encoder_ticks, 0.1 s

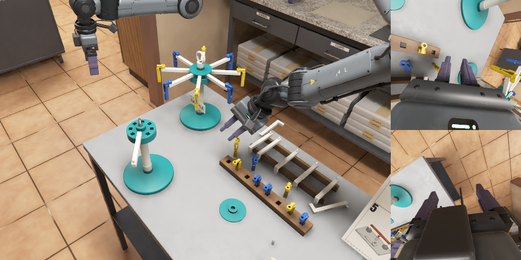R joints 29 -2 -3 75 -2 -98 6, 608 -210 1024, 9 0 -100, 0 -100 0, 94. L joints 52 72 -123 126 13 -31 -55, 283 228 949, 44 -36 -82, 37 -77 53, 26. Torso joints 697. Base. Camera 643 820 1594, -28 -68 -68, -92 39 0
2376,2030,2011,2897,2025,932,2111,94,2637,2868,647,3479,2194,1699,1417,26,697,0,0,2048

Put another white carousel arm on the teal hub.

2377,2030,2011,2896,2025,932,2111,94,2658,2814,627,3515,2032,1548,1489,26,697,0,0,2048
